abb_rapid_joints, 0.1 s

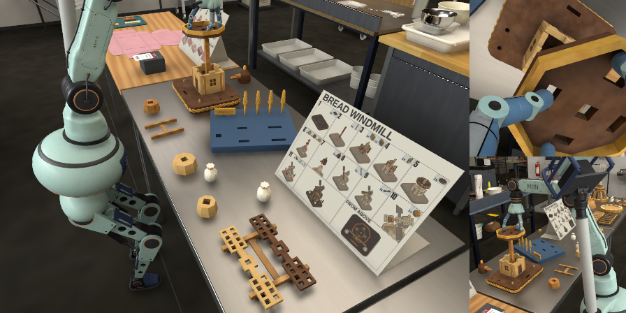R joints -18 11 68 4 92 -83, 447 163 304, -6 11 -99, -19 98 12, 85, tips 0 -3 144, 62 37 149, -66 38 149. Torso joints 230. Base. Camera 229 -1127 690, 19 77 -61, 97 -24 0
MoveAbsJ [-17.7,11.4,68.4,4.1,92.1,-83.2], vmax, fine, tool0;
g_MoveTo 84.8;
Set_thumb [0.0,-2.9,143.7];
Set_index [62.2,36.6,149.5];
Set_middle [-66.0,37.9,148.6];
Set_torso [230.4];
Set_base [0.0,0.0,0.0];

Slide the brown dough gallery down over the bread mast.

MoveAbsJ [-17.2,12.0,69.9,4.5,89.5,-84.0], vmax, fine, tool0;
g_MoveTo 108.9;
Set_thumb [0.0,-4.0,144.3];
Set_index [80.0,41.0,142.5];
Set_middle [-83.7,41.7,141.0];
Set_base [-0.1,-0.1,0.0];
